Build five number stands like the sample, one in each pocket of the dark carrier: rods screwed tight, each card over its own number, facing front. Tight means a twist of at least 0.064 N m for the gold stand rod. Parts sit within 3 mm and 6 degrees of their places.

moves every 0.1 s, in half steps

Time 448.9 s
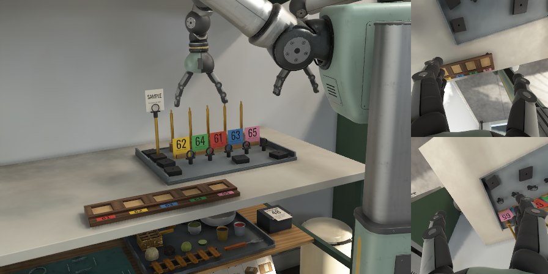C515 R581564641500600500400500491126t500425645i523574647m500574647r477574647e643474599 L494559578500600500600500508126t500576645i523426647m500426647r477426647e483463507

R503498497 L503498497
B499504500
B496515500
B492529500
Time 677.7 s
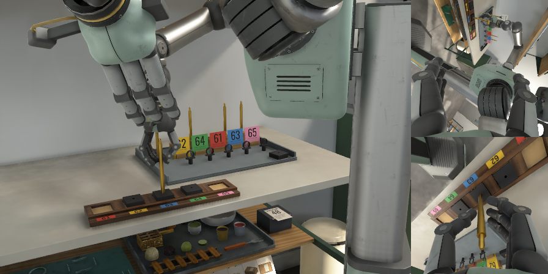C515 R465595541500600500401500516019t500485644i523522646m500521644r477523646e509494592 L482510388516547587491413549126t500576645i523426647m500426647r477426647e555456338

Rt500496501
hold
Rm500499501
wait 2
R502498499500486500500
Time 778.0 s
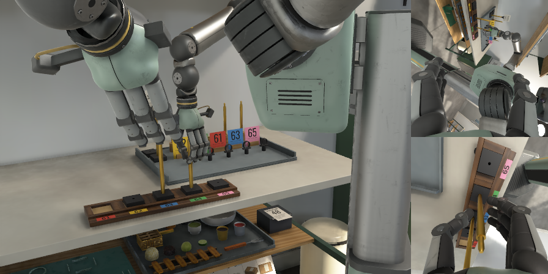C515 R485595551500600500577500436025t500480644i523522647m500523646r477522647e529494601 L482517387517547587491413549126t500576645i523426647m500426647r477426647e555463337

R502498499501392502500
R502498499500390500500e497492497
R502498499500390500500
R502500499500392500500
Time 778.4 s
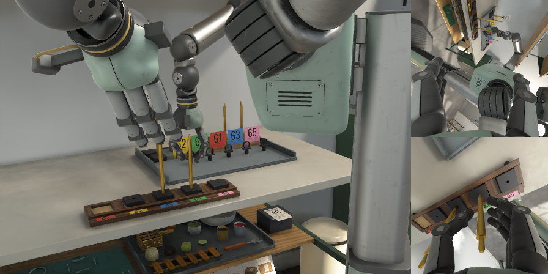C515 R485595551500600499599500512025t500480644i523522647m500523646r477522647e528492600 L482517387517547587491413549126t500576645i523426647m500426647r477426647e555463337

R504500498500390500500e497490497
R504498498500388500500
R504498498500390500500
R504498498500392500500e497490499
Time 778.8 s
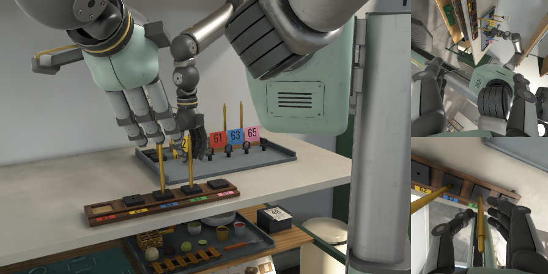C515 R485596550501600500559500581025t500480644i523522647m500523646r477522647e527491600 L482517387517547587491413549126t500576645i523426647m500426647r477426647e556464337

R504498500500392500500
R504498500500390500500
R504500500500390500500e497492499
R503500501500394500500
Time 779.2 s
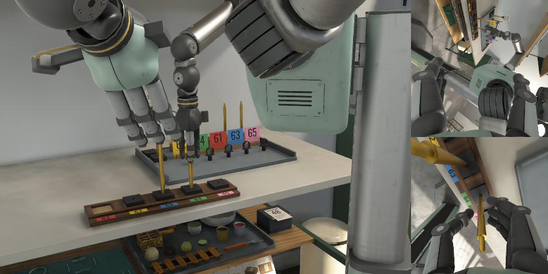C515 R485595550501600500482500598025t500480644i523522647m500523646r477522647e527489599 L482517387517547587491413549126t500576645i523426647m500426647r477426647e555463337

R503500501500408500500
R503500501498428501500
R503498501498452501500e502492499
R503498501500470500500
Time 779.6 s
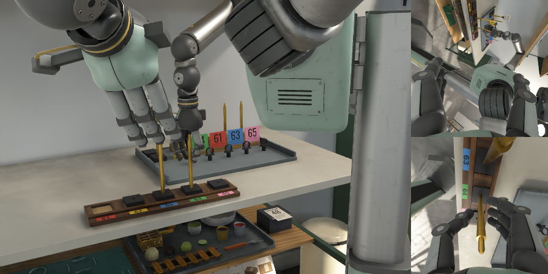C515 R485595550500600500438500579025t500480644i523522647m500523646r477522647e527488599 L482517387517547587491413549126t500576645i523426647m500426647r477426647e555463337

R503498501500484500500
hold
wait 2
Rt500508501m500494501
Rm500489497
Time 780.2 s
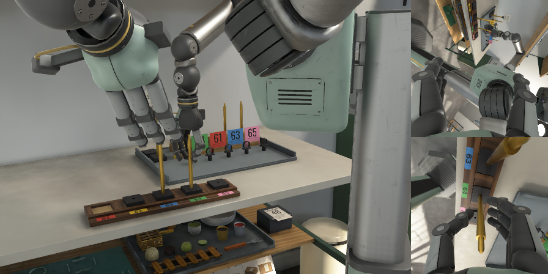C515 R485595550501600500435500576023t500481645i523522647m500522647r477522647e527487599 L482517387517547587491413549126t500576645i523426647m500426647r477426647e555463337

Rt500509500m500489497
Rm500489496
Rm500490496
Rt500505499m500490496
Rt500508498
Rt500510498
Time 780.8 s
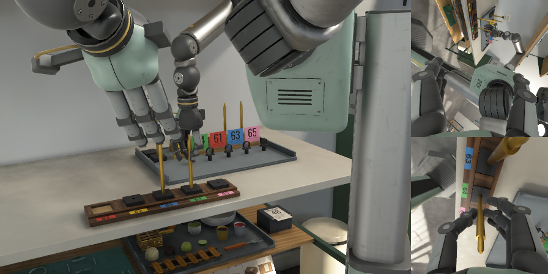C515 R485595550501600500435500576007t500488646i523522647m500513644r477522647e527487599 L482517387517547587491413549126t500576645i523426647m500426647r477426647e555463337

Rt500512497
Rt500513496
Rt500513494
hold
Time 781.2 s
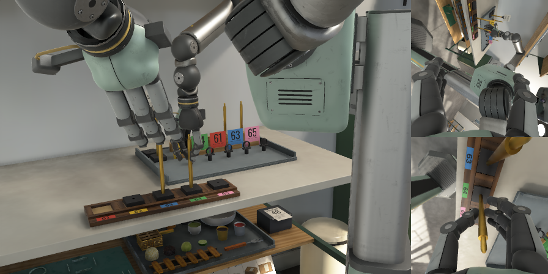C515 R485595550501600500435501576007t500491646i523522647m500516645r477522647e527487599 L482517387517547587491413549126t500576645i523426647m500426647r477426647e555463337

R501500502501504502500
R502500499501516502500
R503500497500534500500
R501500497500566500500
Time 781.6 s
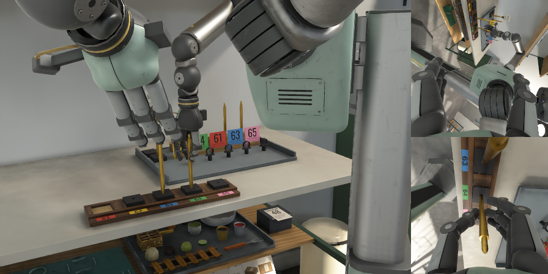C515 R485595549500600500451500587007t500492645i523522647m500516645r477522647e527488599 L482517387517547587491413549126t500576645i523426647m500426647r477426647e555463337

R499500498500594500500
R498500501500606500500e500504500
R499500503500608500500
R499500503500610500500
